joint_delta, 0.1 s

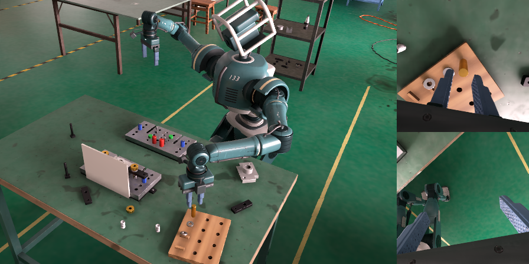R joints 41 101 -7 118 -64 115 -151, 269 -419 266, 0 0 -100, 0 -100 0, 110. L joints 96 53 -96 70 -86 90 -84, 545 391 94, 0 0 -100, -98 20 0, 30. Torso joints 326. Base. Camera 1096 1111 1003, -50 -66 -56, -82 57 5

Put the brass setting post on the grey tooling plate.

R499500501500500500500500 L476499497500494475496500
